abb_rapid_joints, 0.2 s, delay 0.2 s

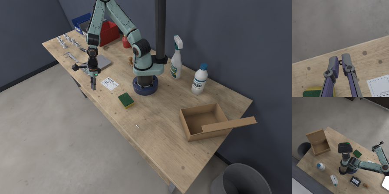R joints -45 -46 -93 141 40 5 154, 127 -280 146, 28 -26 -92, -74 -67 -3, 7. Camera 666 73 701, -63 -8 -77, -3 100 -8
MoveAbsJ [-44.5,-46.5,-92.8,141.3,40.0,4.7,154.0], vmax, fine, tool0;
g_MoveTo 7.0;

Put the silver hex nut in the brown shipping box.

MoveAbsJ [-37.9,-38.6,-70.1,141.6,35.4,24.7,150.9], vmax, fine, tool0;
g_MoveTo 0.0;
